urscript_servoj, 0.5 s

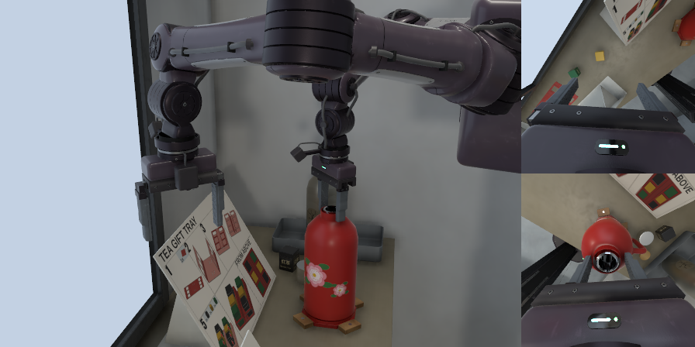R joints 91 20 -109 102 -72 -4 115, 416 -43 269, 1 0 -100, 84 -55 0, 60. L joints 116 60 -122 91 -81 13 85, 496 384 385, 0 -1 -100, -56 -83 1, 110. Torso joints 944. Base. Camera -42 1032 761, 49 -81 -33, -86 -51 -1
servoj([1.5871, 0.3570, -1.8960, 1.7882, -1.2503, -0.0621, 1.9995]) # right
rq_move(115) # right
servoj([2.0265, 1.0544, -2.1211, 1.5934, -1.4121, 0.2186, 1.4768]) # left
rq_move(0) # left
set_torso([0.944])
set_base([0.000, 0.000, 0.0000])

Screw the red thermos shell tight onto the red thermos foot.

servoj([1.7186, 0.3062, -2.0457, 1.8116, -1.1182, 0.0347, 0.9637]) # right
servoj([2.0285, 1.0542, -2.1204, 1.5931, -1.4147, 0.2197, 1.4763]) # left
set_torso([0.943])
